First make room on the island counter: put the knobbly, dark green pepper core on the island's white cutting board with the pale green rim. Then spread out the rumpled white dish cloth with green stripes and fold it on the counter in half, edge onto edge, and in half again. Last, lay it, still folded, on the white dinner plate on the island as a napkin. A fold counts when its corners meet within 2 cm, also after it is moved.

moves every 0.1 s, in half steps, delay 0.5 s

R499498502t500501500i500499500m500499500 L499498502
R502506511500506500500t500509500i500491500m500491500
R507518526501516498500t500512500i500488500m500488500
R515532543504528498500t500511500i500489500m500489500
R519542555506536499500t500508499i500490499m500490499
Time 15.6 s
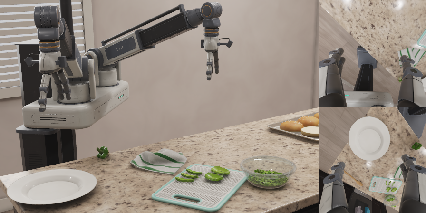C514 R419572585500600500524500597126t500425646i512574647m488574647e417521609 L548577705499600500476500403126t500575645i512426647m488426647e530523720

R521548561507540500500t500507500i500489500m500489500
R522550562509542501500t500506500i500489500m500489500
R522552562512544500500t500506500i500488500m500488500
R522550562512542500500t500507500i500496500m500496500
R522550562512542500500t500507500i500496500m500496500
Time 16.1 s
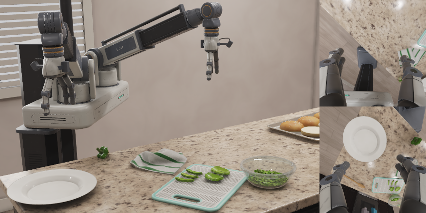C514 R421578591501600502538498592107t500437646i512561647m488561647e418525613 L548577705499600500476500403126t500575645i512426647m488426647e530523720

R522550562512542503500t500508500i500496500m500496500
R521552561514542504500t500498500i500499500m500499500
R521552561516542505500t500505500i500493500m500493500
R521552561516542505500t500502500i500498500m500498500
R522550562516542508500t500505500i500499500m500499500
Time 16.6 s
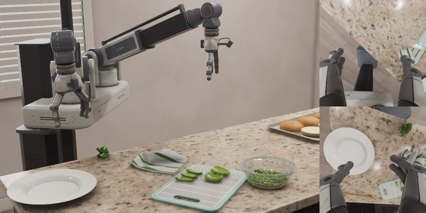C514 R427592608503599510571491570084t500447646i512548647m488548647e422538624 L548577705499600500476500403126t500575645i512426647m488426647e530523720

R522550562518540509500t500504500i500498500m500498500
R523552560520540510500t500511499i500491499m500491499
R522550559519540512500t500501500i500498500m500498500
R521548556520538513500i500503500m500503500
R516540548519532512500
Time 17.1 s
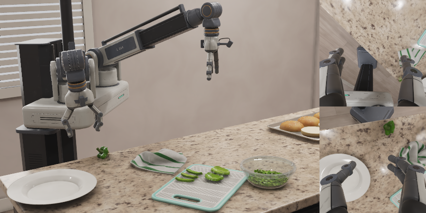C514 R433607624504598522592488536073t500452646i512543647m488543647e426551634 L548577705499600500476500403126t500575645i512426647m488426647e530523720

R512530536513524509500
R508516521508514505500
hold
R499498502
hold
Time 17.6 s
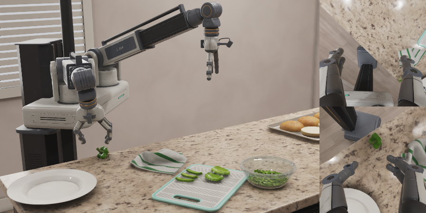C514 R440621640504593537600496499068t500456646i512541647m488541647e430565641 L548577705499600500476500403126t500575645i512426647m488426647e530523720

hold
hold
hold
R498496503
hold
hold
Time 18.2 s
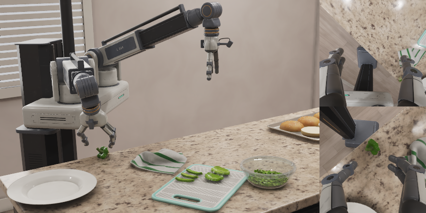C514 R441624643505591542600499490072t500455646i512544647m488544647e431569642 L548577705499600500476500403126t500575645i512426647m488426647e530523720

R500498504i500499500m500499500
R502512515507502500500t500502500
R503526528514502500500t500505500i500496500m500496500
R503536535517500499500t500501500i500499500m500499500
R504536538517500499500t500505500i500495500m500495500
R503532533514500500500t500500499i500499500m500499500
R502526527513500499500
R501524524511500498500t500499500i500501500m500501500
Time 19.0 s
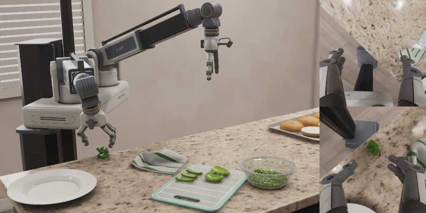C514 R441625645505590543599500490071t500455646i512543647m488543647e431570643 L548577705499600500476500403126t500575645i512426647m488426647e530523720

R501520524510500499500t500499500
R500510514
hold
R499498502
Rt500505500i500495500m500495500
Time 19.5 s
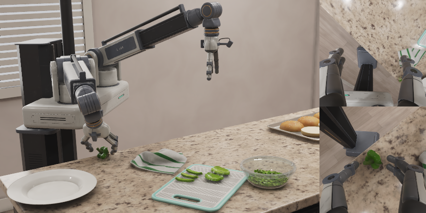C514 R442635653505583556599500490064t500459645i512540647m488540647e432581643 L548577705499600500476500403126t500575645i512426647m488426647e530523720

hold
Rt500505500i500495500m500495500
Rt500505500i500495500m500495500
Rt500505500i500495500m500495500
Rt500505500i500495500m500495500
Rt500505500i500495500m500495500
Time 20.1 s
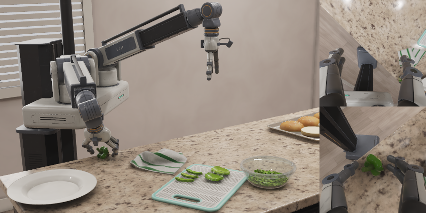C514 R443638656506580560599501490062t500460645i512539647m488539647e432585644 L548577705499600500476500403126t500575645i512426647m488426647e530523720

Rt500505500i500495500m500495500
Rt500505500i500495500m500495500
Rt500505500i500494500m500494500
Rt500505500i500495500m500495500
Rt500505500i500495500m500495500
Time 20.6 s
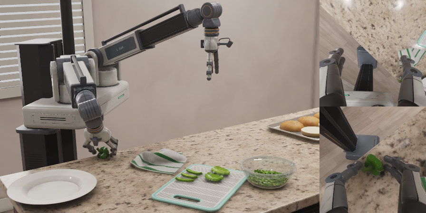C514 R443638656506580560599501490048t500467645i512532647m488532647e432585644 L548577705499600500476500403126t500575645i512426647m488426647e530523720

Rt500501500i500494500m500499500
Rt500499500i500494500
Ri500494500
Rt500502499i500499499m500498499
Rt500507499i500498499m500495499
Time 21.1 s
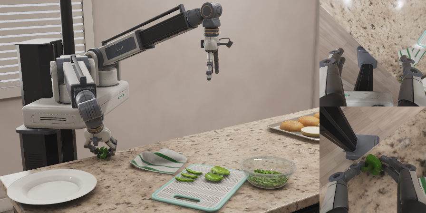C514 R443638656506580560599501490035t500474646i512525647m488526647e432585644 L548577705499600500476500403126t500575645i512426647m488426647e530523720

Rt500507498
R503490495498500499500i500497499
R511478486493500500500t500506499i500496499m500495499
R517468477487500501500t500507498i500495498m500494498
R520462472486500500500
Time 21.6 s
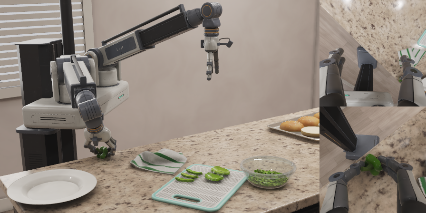C514 R443638656506580560599501490032t500473646i512520647m488525647e432584644 L548577705499600500476500403126t500575645i512426647m488426647e530523720

R519464474487500501500m500493498
R517468477489500502500i500496499
R511476486492500502500
R506488494496500500500
R500496500
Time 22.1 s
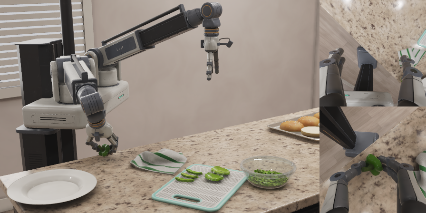C514 R445633652505584555599500490030t500475645i512520646m488524647e434580643 L548577705499600500476500403126t500575645i512426647m488426647e530523720

hold
hold
R517492480494518501500 L491508492500498500500t500492500i500509500m500509500
R539486458490538505500 L482522479500494500500t500488500i500512500m500512500
R552484441487550506500 L475534465500492500500t500488500i500512500m500512500
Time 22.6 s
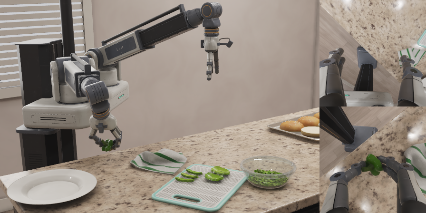C514 R449627648504588548599500490029t500476645i512519646m488524647e437573642 L548577705499600500476500403126t500575645i512426647m488426647e530523720

R558482435485558505500 L470540457500490500500t500491499i500511499m500511499
R559482433487562501500t500508498m500493498 L468546453500490500500t500493500i500511500m500511500
R558482435488562500500t500509498i500495499m500492498 L468548453498490499500t500494500i500511500m500511500
R556486438490562496500t500510497i500494498m500491497 L468548453498488499500t500494500i500512500m500512500
R555488440492562495500 L466546452500488500500t500493500i500512500m500512500
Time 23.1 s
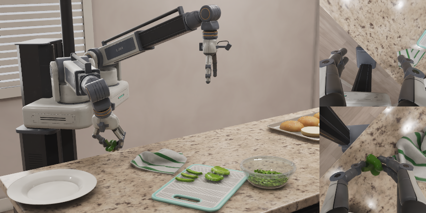C514 R454626642511590543596502472029t500476645i512519646m488524647e438572640 L546580701499600500478500402114t500566646i512436647m488436647e529526718

R555488440495560492500 L466546452500490500500t500493500i500512500m500512500
R557490437496558491500i500494499m500491498 L468546453500490500500t500492500i500512500m500512500
R563494431498554489500 L468548453498490499500t500491500i500512500m500512500
R567496424498550489500 L467546455498488499500t500491500i500506500m500506500
R571500422499550487500 L465546454500488500500t500491500i500505500m500505500
